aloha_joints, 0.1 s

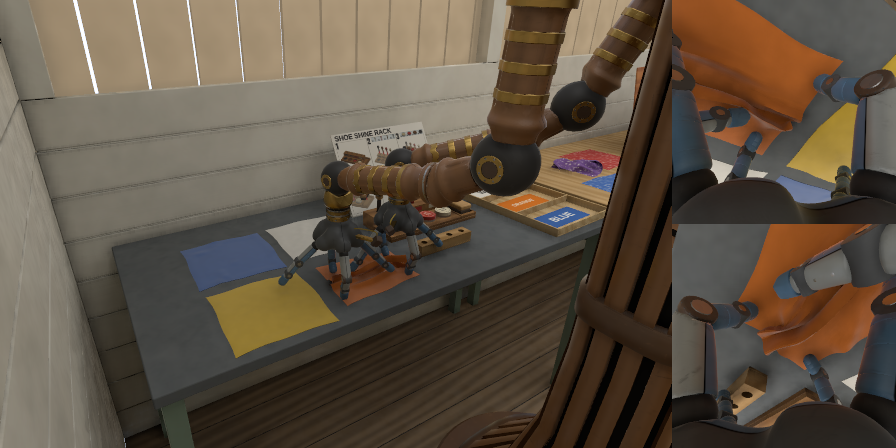R joints -36 18 -12 56 3 -74 51, 485 144 18, 0 -1 -100, 100 -8 0, 95, tips 0 -58 179, 143 0 160, 0 57 179, -146 0 157. L joints 7 -4 6 82 0 -78 -31, 483 340 18, 1 1 -100, -95 31 0, 106, tips 0 63 179, 144 0 159, 0 -62 179, -146 0 158. Torso joints 693. Base. Camera -364 844 640, 78 -46 -42, -51 -86 -1
[0.121, -0.062, 0.106, 1.438, 0.001, -1.367, -0.539, 0.54, 0.000, 0.063, 0.179, 0.144, 0.000, 0.159, 0.000, -0.062, 0.179, -0.146, 0.000, 0.158, -0.630, 0.310, -0.208, 0.982, 0.060, -1.292, 0.897, 0.49, 0.000, -0.058, 0.179, 0.143, 0.000, 0.160, 0.000, 0.057, 0.179, -0.146, 0.000, 0.157, 0.693, 0.000, 0.000, 0.000]

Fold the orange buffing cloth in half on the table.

[0.120, -0.057, 0.106, 1.426, -0.003, -1.370, -0.534, 0.64, 0.000, 0.072, 0.179, 0.146, 0.000, 0.158, -0.001, -0.074, 0.180, -0.146, 0.000, 0.157, -0.631, 0.309, -0.210, 0.978, 0.057, -1.282, 0.893, 0.65, 0.000, -0.076, 0.179, 0.147, 0.000, 0.157, 0.001, 0.077, 0.179, -0.145, 0.001, 0.158, 0.692, 0.000, 0.000, 0.000]
